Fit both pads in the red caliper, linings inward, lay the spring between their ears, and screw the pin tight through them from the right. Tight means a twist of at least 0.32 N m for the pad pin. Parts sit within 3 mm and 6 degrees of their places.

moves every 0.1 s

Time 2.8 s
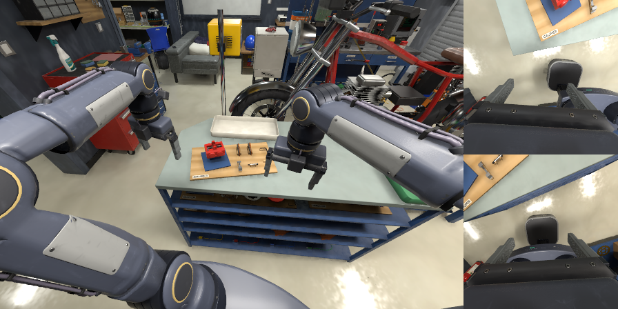C545 R539599326500600500593500464110e570535253 L443597351499600500593501462110e432536273 E521545

R500499498 L500499498
E491501
E467504
E434507
R501500499 L501499499 E401511
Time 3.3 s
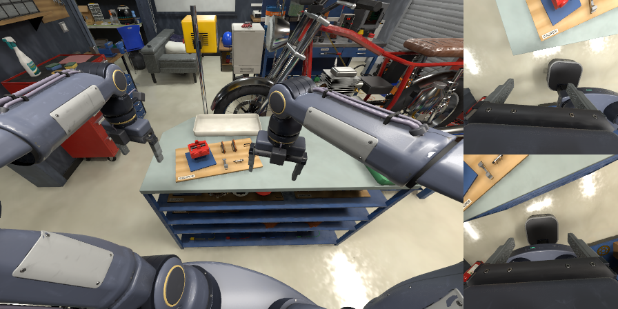C546 R523598331500600500598500479110e566534265 L425596340499600499598500478110e426535262 E512546

E377514
E368515
E374514
E395512
E428508
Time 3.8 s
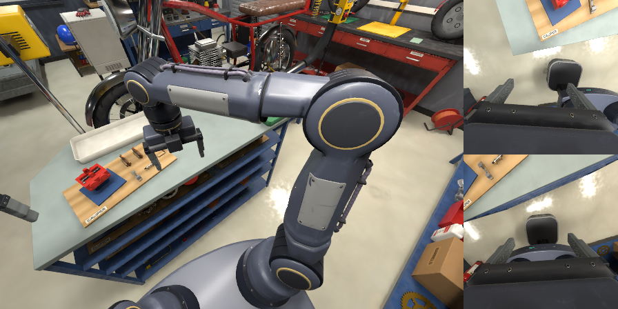C550 R459597327500600500591500542110e533533299 L375595275500600499591500541110e423534214 E475550

R501499499
hold
hold
hold
hold
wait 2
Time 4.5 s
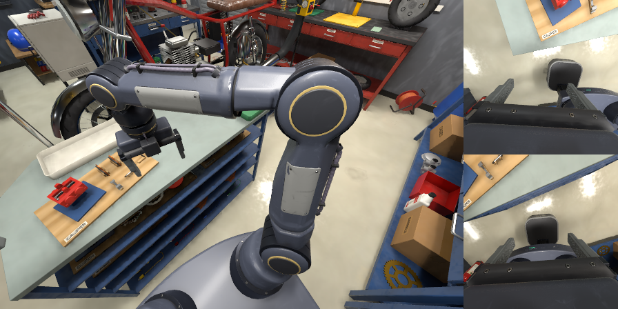C551 R450597323500600500587500550110e527533302 L372595264500600499587500549110e425534207 E470551

B501502504
B505507513
B510513525
B514520538
B518526550
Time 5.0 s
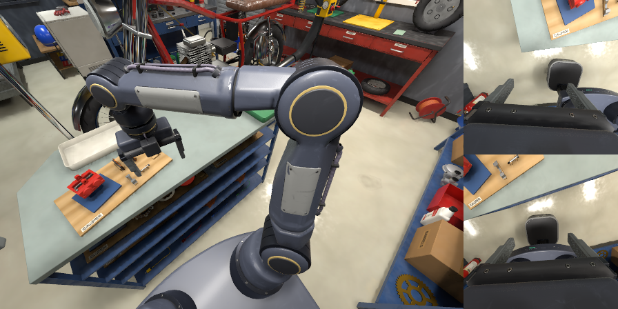C551 R450597323500600500587500550110e529533301 L371595264500600499587501549110e425534208 E470551

B522532560
B524535567
B525538572
B526540575
B527542578
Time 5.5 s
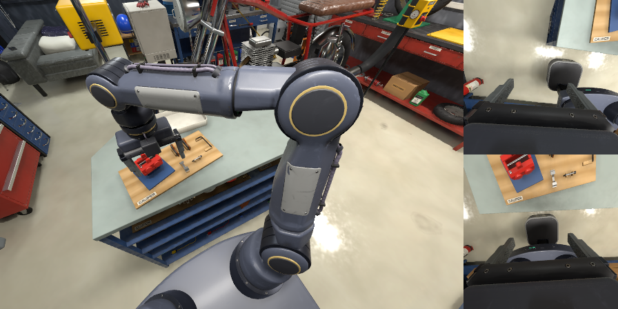C551 R450597323500600500587500550110e531533301 L372595264500600499587500549110e426534208 E470551

B526540576
B526539573
B524535566
B521531559
B517526550
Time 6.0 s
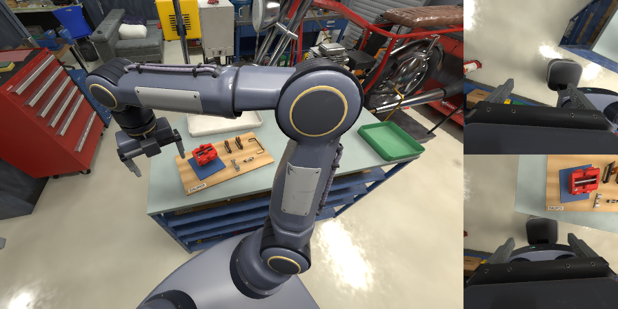C551 R451597322500600500587500550110e530533301 L372595264500600499587500549110e426534208 E470551

B513519537
B509512524
B505506512
hold
hold
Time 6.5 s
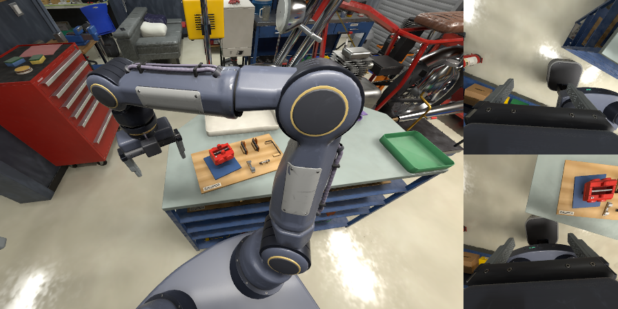C551 R451597323500600500587500550110e527533302 L372595264500600499587500549110e425534207 E470551

hold
L500500499
hold
hold
hold
R510504508500501500460
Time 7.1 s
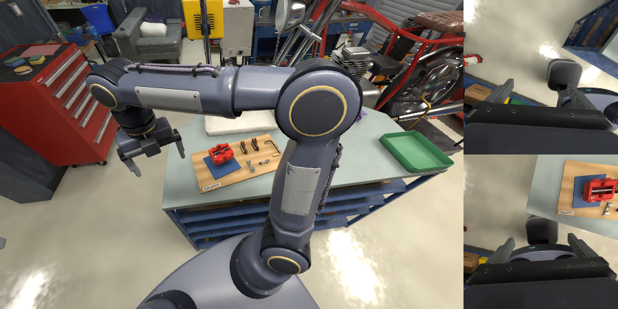C551 R450597323500600500587500550110e527533302 L372595264500600499587500549110e425534207 E470551

R519509519500501500460
R529514530500502500460
R535518537500503500500
R539520541500503501500
R539521541501503500460
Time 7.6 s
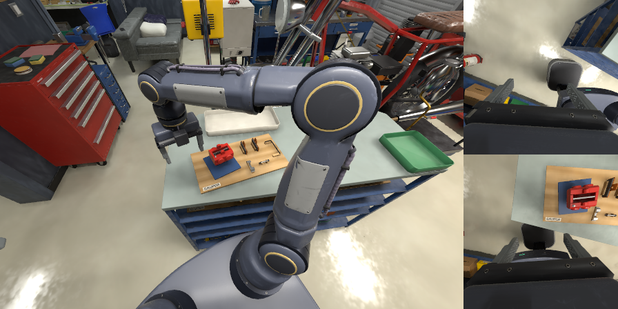C551 R465605339500600499588500547086e535533304 L372595264500600499587500549110e425534207 E470551

R539521541501503500460
R538521541500503500460
R538521541500503500463
R537521540501503500500
R536520539501503500500
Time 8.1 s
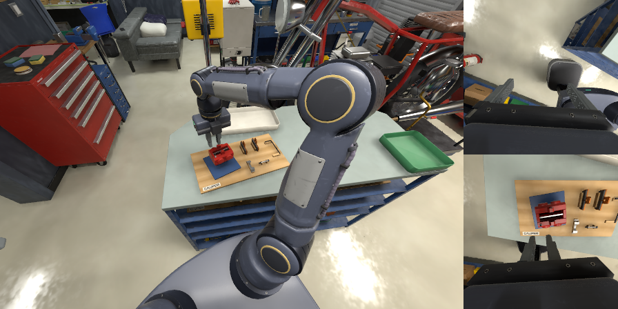C551 R485617361500600500591500542020e539535308 L372595264500600499587500549110e425534207 E470551

R538521540501503500500
R537521541500503500500
R537521541500503500500
R535520539501503500500
R533520536501503500500
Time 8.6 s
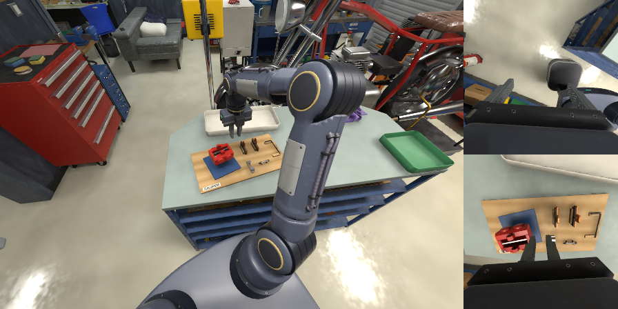C551 R505628383499600500593501537020e537540318 L372595264500600499587500549110e425534207 E470551

R526523528
R517526518501502500500
R507523507
R503518501
R500510499
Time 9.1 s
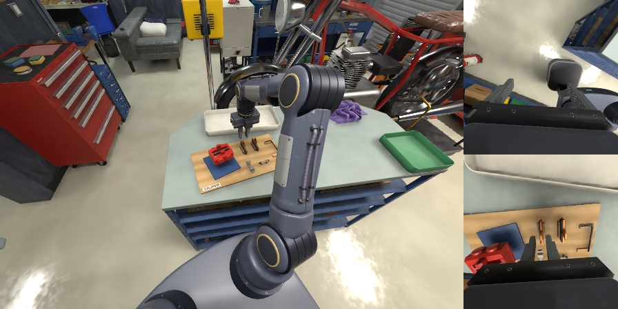C551 R512641392499600500594500534020e536545326 L372595264500600499587500549110e425534207 E470551

hold
hold
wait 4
R500498498
hold
R501499499
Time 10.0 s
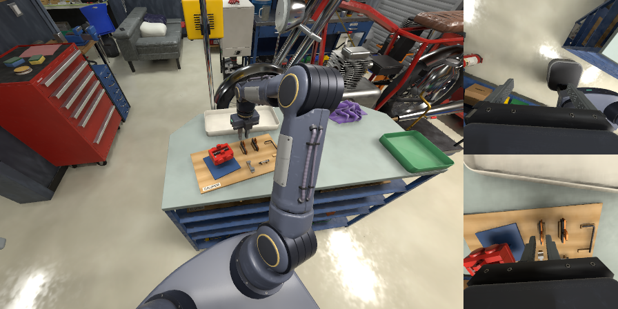C551 R512641392500600501594500534020e536545326 L372595264500600499587500549110e425534207 E470551

hold
R501500499
R501504498
R503509497
R504512496
R504512496
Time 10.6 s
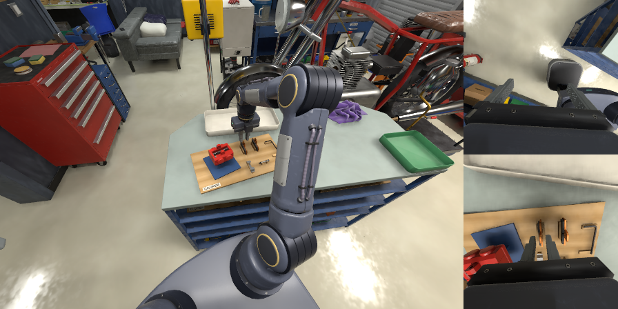C551 R513645391500600501594500534020e536546327 L372595264500600499587500549110e425534207 E470551

R503510497
R502507498499500500500
R501504498
hold
hold
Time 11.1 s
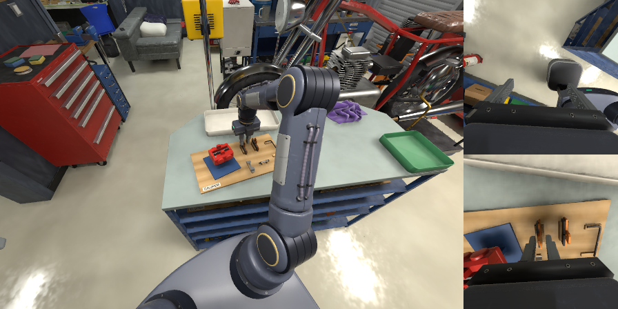C551 R514648390500600500594501534020e536547328 L372595264500600499587500549110e425534207 E470551

R501499500501500500480
hold
R500499499500500500500
hold
hold
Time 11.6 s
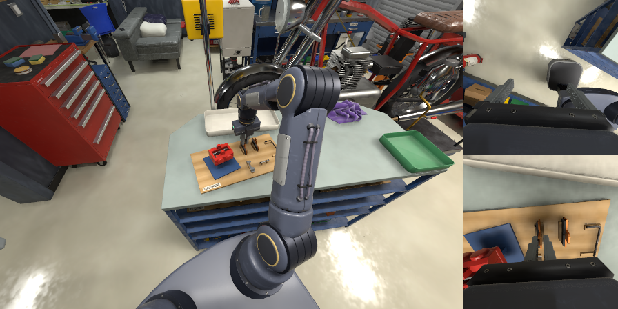C551 R514648390500600500594500534003e536546328 L372595264500600499587500549110e425534207 E470551

hold
hold
hold
R501488499
R501476499500502500500
R501464499500508500500
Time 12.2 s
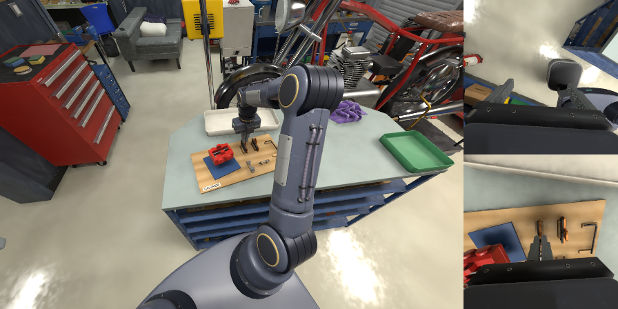C551 R514644390500600500594500533003e537545326 L372595264500600499587501549110e425534207 E470551

R500458499500516500500
R497453497500524500500
R494453493500531500500
R486463486500536500500
R477476478500540500500
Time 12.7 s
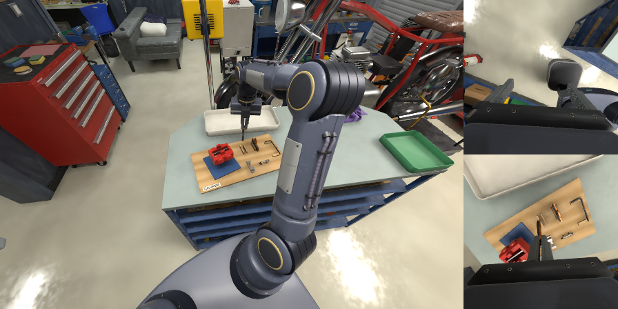C551 R511621388500600501599500486003e537539317 L372595264500600499587501549110e425534207 E470551

R468489471499542500500
R462495466500545500500
R463499466500542500500
R469500470500536501500
R477501478499527501500
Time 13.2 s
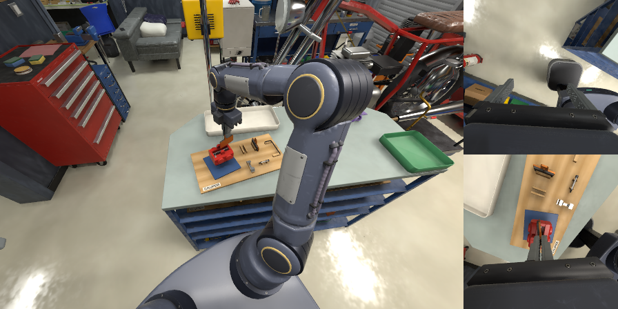C551 R493619372500600500562500422003e534535309 L372595264500600499587501549110e425534207 E470551

R485500486500518500500
R493500492500509500500
R499499497
hold
hold
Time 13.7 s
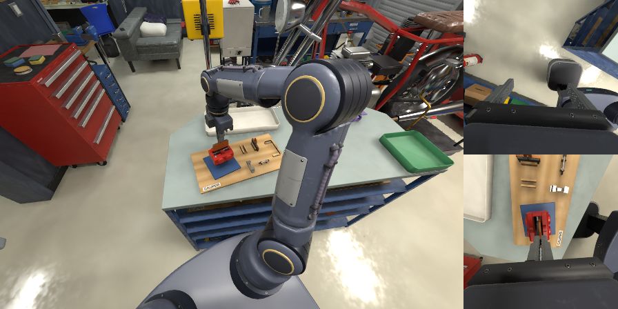C551 R489619368500600500549500413003e532535307 L372595264500600499587500549110e425534207 E470551

hold
hold
R501501499
R501503499
R501504499500501500500
R501505499
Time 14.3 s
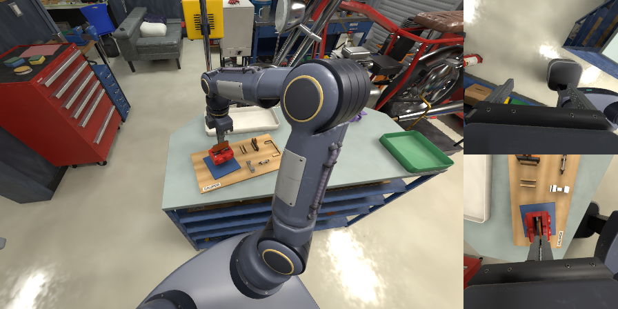C551 R489621368500600500548500413003e532535308 L372595264500600499587500549110e425534207 E470551

R501505499
R501505499
R501505499
R502504498
R502504497
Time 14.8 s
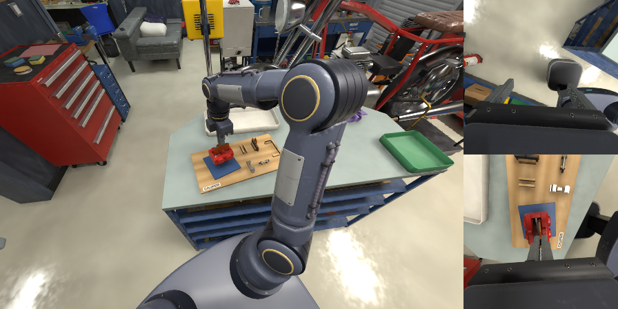C551 R490624367500600500548500412003e532535308 L372595264500600499587500549110e425534207 E470551

R501504498501500500500
R501505499
R501505499
R501505500
R500504500
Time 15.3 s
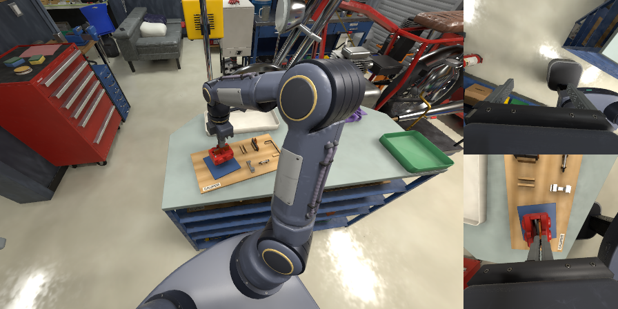C551 R490627367500600501548500412003e531535309 L372595264500600499587500549110e425534207 E470551

R500505499
R501505499
R501504499
R501504499
R501505499
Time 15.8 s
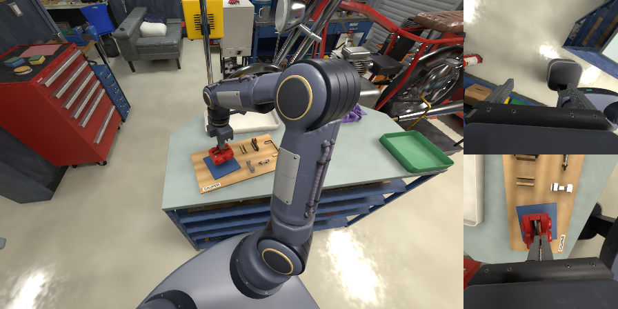C551 R490630367500600501548501412003e530536310 L372595264500600499587500549110e425534207 E470551

R501505500
R501505500
hold
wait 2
R500500499500500500515
R500500499500500500508
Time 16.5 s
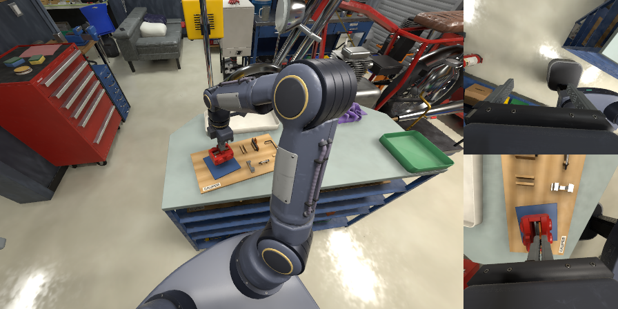C551 R490632367500600501548500412003e529536310 L372595264500600499587500549110e425534207 E470551

hold
hold
R502495500
R503486501500501500500
R507483505500507500500
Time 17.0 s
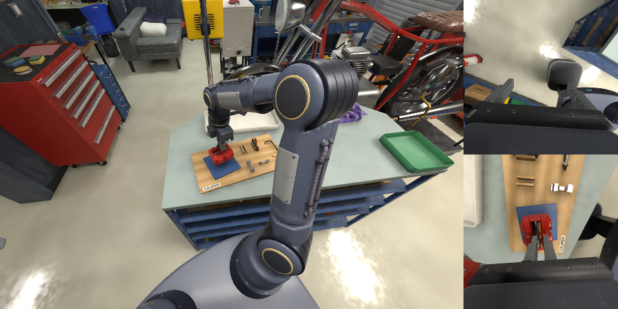C551 R490629368500600501548500412011e530536310 L372595264500600499587500549110e425534207 E470551

R517490511500518500500
R529499520500530500509
R540506528500542500500
R546508532500549501500
R550508534500553500500
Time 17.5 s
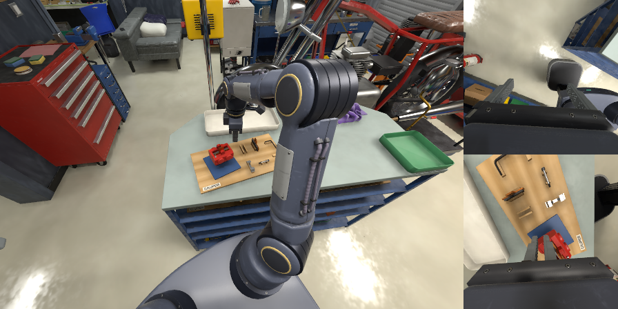C551 R506629379500600500489500401011e530537313 L372595264500600499587500549110e425534207 E470551

R548507533500551500500
R546507532500549500500
R538510526501544500500
R528517518501539500500
R516521511501533500500
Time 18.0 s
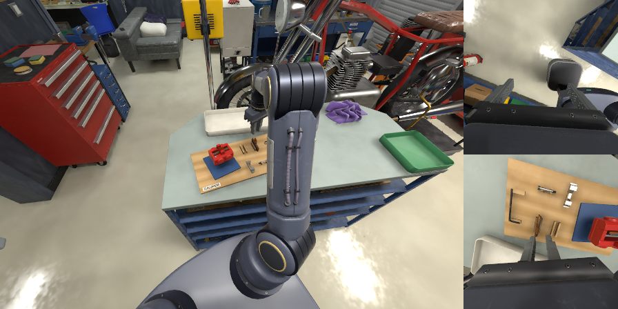C551 R528635394500600500417499444020e526543323 L372595264500600499587500549110e425534207 E470551

R506521504500524500500
R502516500500515500500
R501507499501507500500
hold
hold
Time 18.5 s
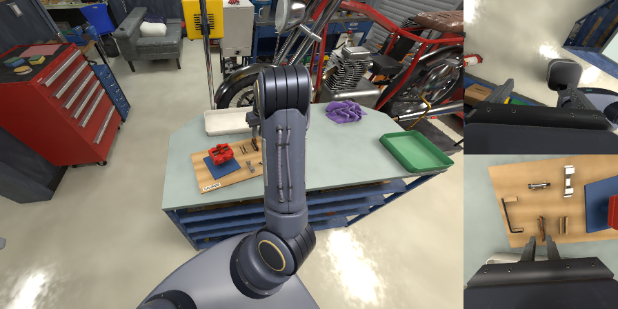C551 R529642395499600500406500467020e524546327 L372595264500600499587500549110e425534207 E470551

hold
R500507498
R500514497499499500500
R500516497
R500513497
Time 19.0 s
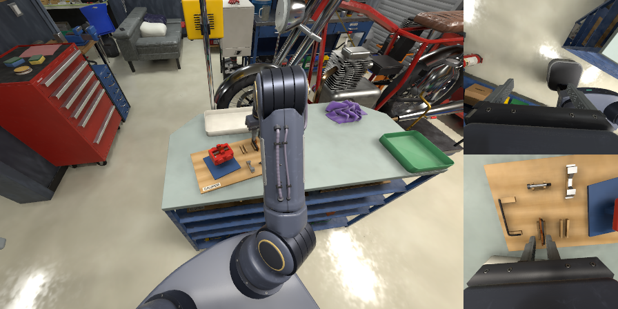C551 R529647394500600499406499466020e523547329 L372595264500600499587500549110e425534207 E470551

R500506498
hold
hold
R500500499500500500480
hold
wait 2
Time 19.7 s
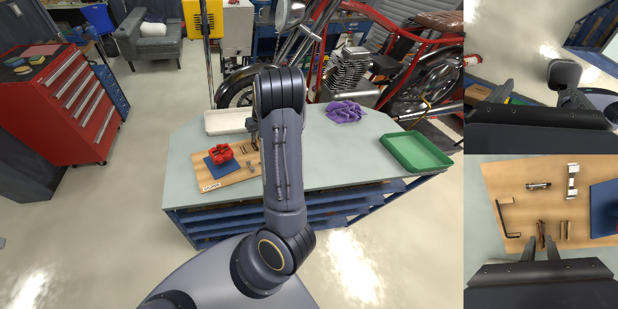C551 R529649394500600499406499466016e522548329 L372595264500600499587500549110e425534207 E470551

hold
hold
hold
hold
R501488499
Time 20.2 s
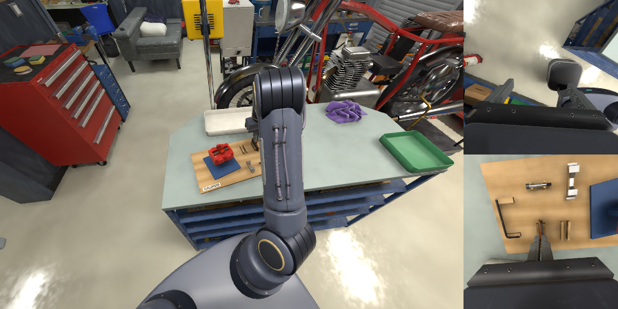C551 R529648394500600499406499466003e522548329 L372595264500600499587501549110e425534207 E470551

R501475499500498500500
R500463500501489500500
R499458499500479500500
R495456497500470500500
R489458493500464500500
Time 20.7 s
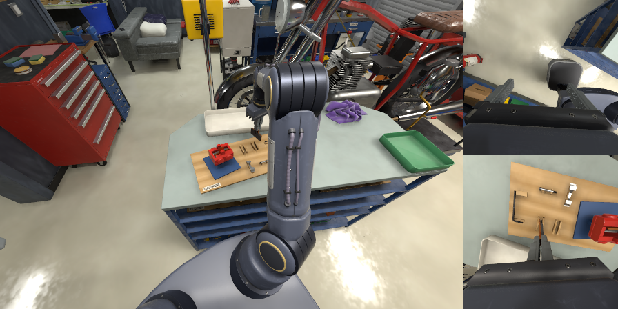C551 R528628393500600500423500436003e527542322 L372595264500600499587501549110e425534207 E470551

R479467488500461500500
R471476483500459500500
R463486477500459500500
R457493473500459500500
R454498471500460500500
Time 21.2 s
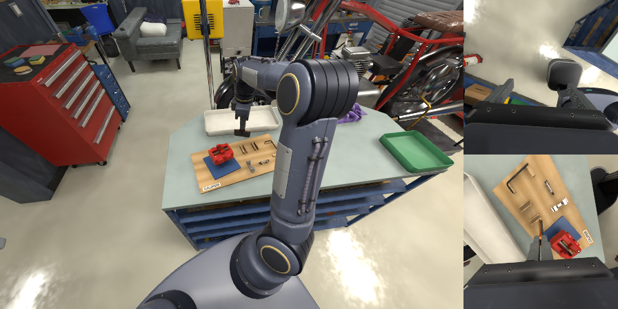C551 R509619383500600500489500401003e531537313 L372595264500600499587501549110e425534207 E470551

R454500471499460500500
R458500473499463500500
R463500476500467501500
R473499483500476501500
R482499489500485501500
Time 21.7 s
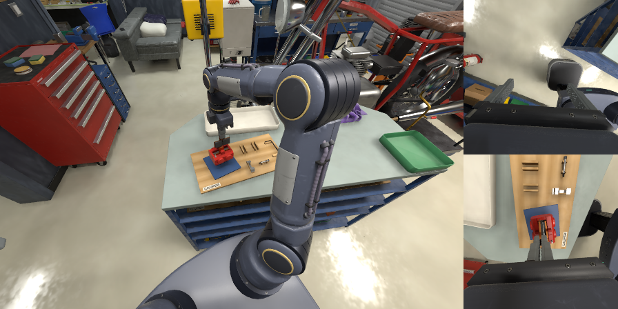C551 R489619372500600500545500411003e530536309 L372595264500600499587500549110e425534207 E470551

R491499495500493500500
hold
R500499499
R501499499500500501500
hold
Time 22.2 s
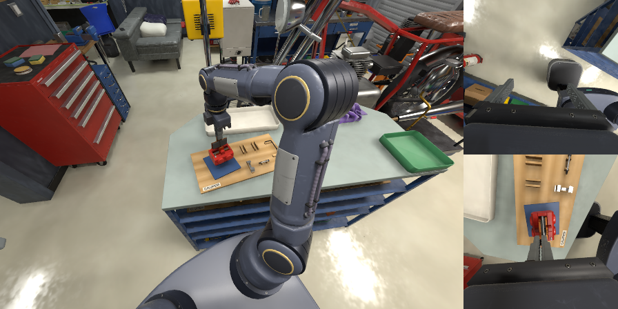C551 R488619371500600500549500413003e529536309 L372595264500600499587500549110e425534207 E470551

hold
R501500499
R501502499
R501504499500500499500
R500505499
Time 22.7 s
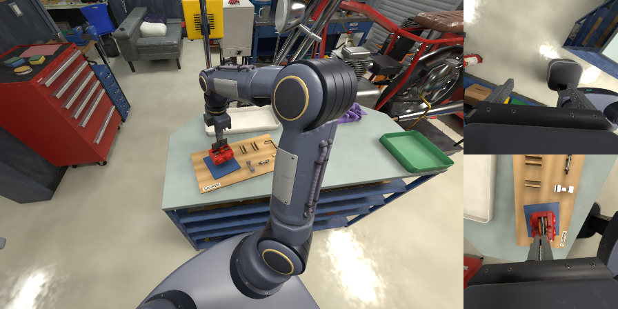C551 R488621371501600500549500413003e529536310 L372595264500600499587500549110e425534207 E470551

R500505499
R501504499
R501504500
R500505500
R499505501
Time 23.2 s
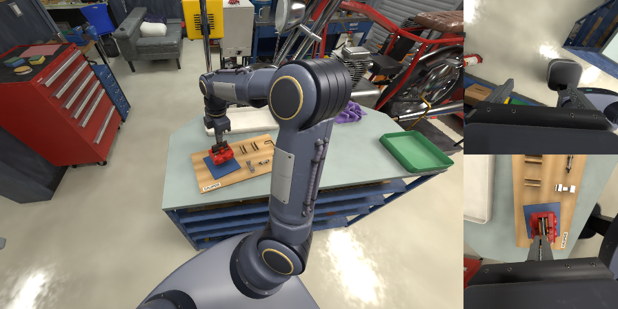C551 R487624371501600500549500413003e528536311 L372595264500600499587500549110e425534207 E470551

R500504500
R501504500
R501505499
R501505499
R501505499
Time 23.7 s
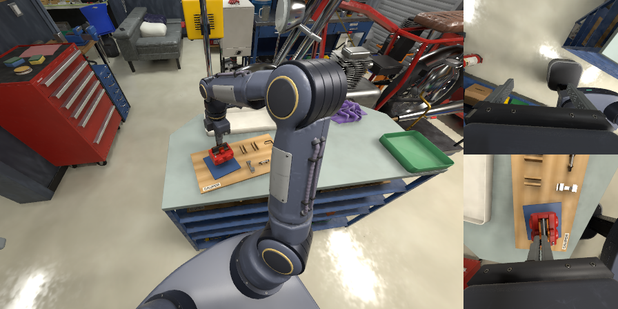C551 R487627372501600500549500413003e527537311 L372595264500600499587500549110e425534207 E470551

R501505499
R501505499
R501505499
R501505499
R500505499
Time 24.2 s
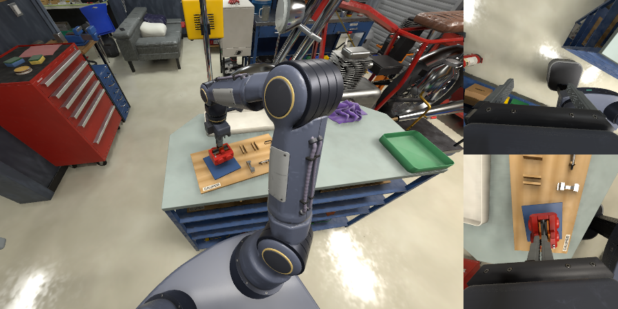C551 R487630371501600500549500413003e526537312 L372595264500600499587500549110e425534207 E470551

R500505499
R500505499
R501503499
R501501499
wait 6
R501500499500500500514
R501500499500500500506
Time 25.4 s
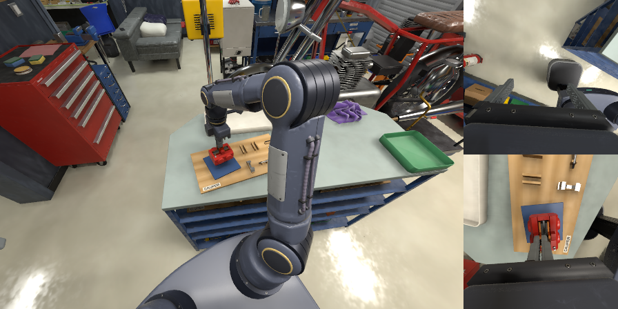C551 R487632372501600500549500413003e525537313 L372595264500600499587500549110e425534207 E470551

hold
hold
hold
hold
R501495500
R501486500500499500500
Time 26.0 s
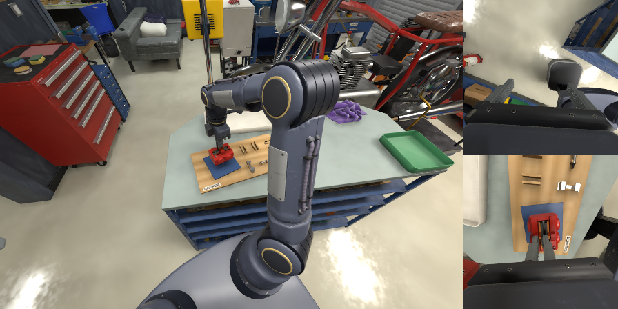C551 R487632371501600500549500413009e525537313 L372595264500600499587500549110e425534207 E470551

R507485499500493500500
R516492499500483500500
R528503499500471500523
R539510498500459500500
R546513497499451500500
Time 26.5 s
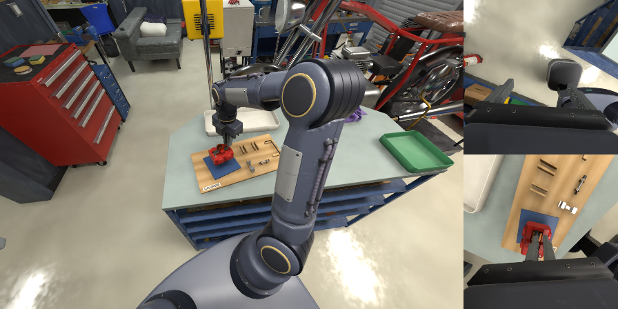C551 R498630371501600500580499440009e534536311 L372595264500600499587500549110e425534207 E470551

R548514498499448500500
R543516498500452501500
R535520498500459501500
R521525499500469500500
R511531499500476499500
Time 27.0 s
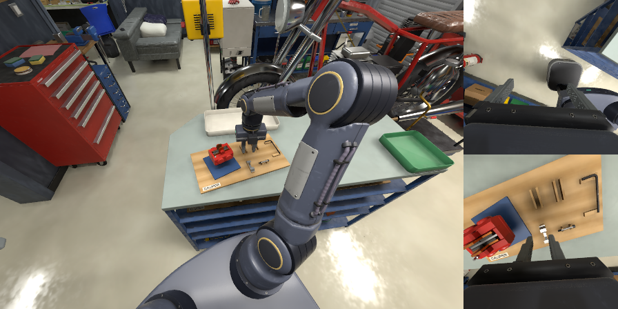C551 R517641371500600500599500516032e543537312 L372595264500600499587500549110e424534207 E470551

R504530499500483500500
R501523499500489500500
R500513499500494500500
R501505499
hold
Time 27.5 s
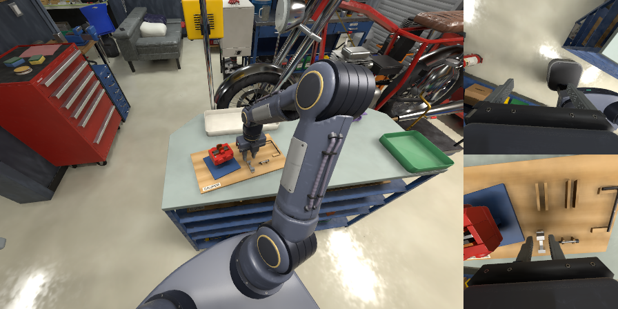C551 R518651370500600499594500534032e541540317 L372595264500600499587500549110e425534207 E470551

hold
R500499500
R500503500
R500511499
R500515499501500500500
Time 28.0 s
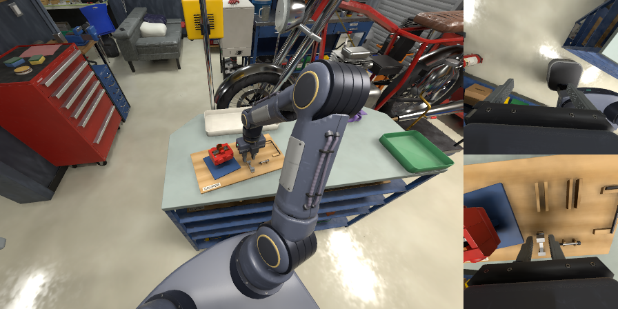C551 R518654370500600499594500534032e540540319 L372595264500600499587500549110e425534207 E470551

R500515499
R500510498
R501504499
hold
hold
R500499499500500500468
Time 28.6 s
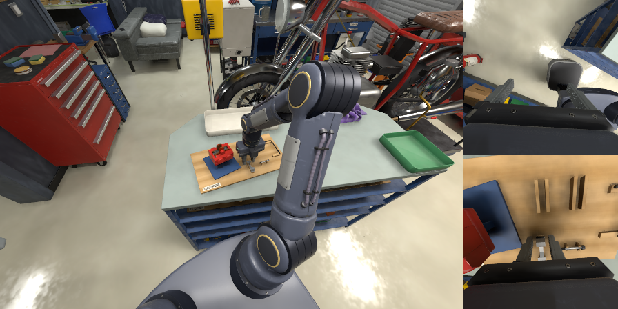C551 R518658370500600500594500534032e539542321 L372595264500600499587500549110e425534207 E470551

hold
hold
hold
R501500500
hold
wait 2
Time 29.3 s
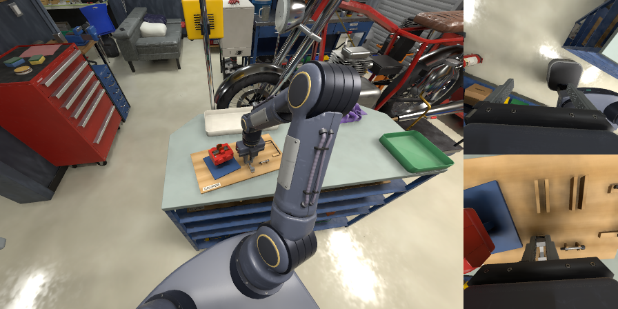C551 R518658370500600500594500534017e539542321 L372595264500600499587500549110e425534207 E470551

R500489499500502500500
R500477499500505500500
R500462499500511500500
R500452499500516500500
R500448499500519500500
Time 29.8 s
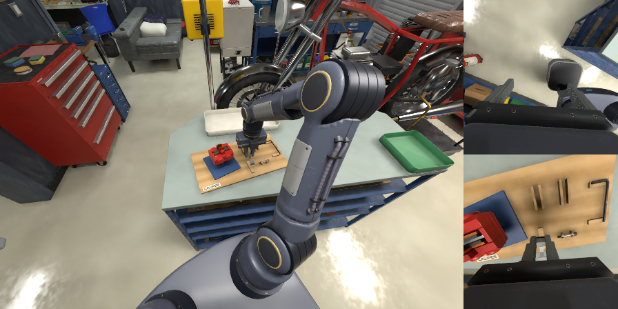C551 R518643370500600500598500519017e543538312 L372595264500600499587501549110e425534207 E470551

R499452499500520500500
R491464500500526500500
R481480501499532500500
R468492502499541500500
R461498503500548500500
